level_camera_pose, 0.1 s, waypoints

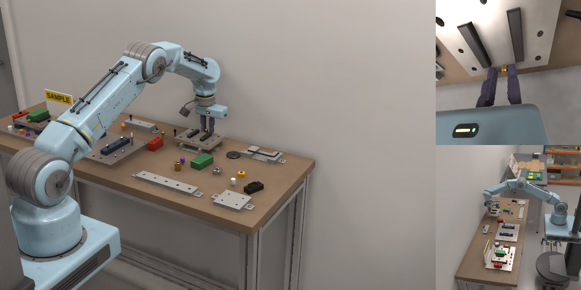R -45 696 1576, 0 100 0, -86 0 52, 19. Base. Camera 743, 0 43 90, 100 0 0
R489674644500600500414500552019 B500500500

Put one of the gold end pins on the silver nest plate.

R489674644500600500415500552019
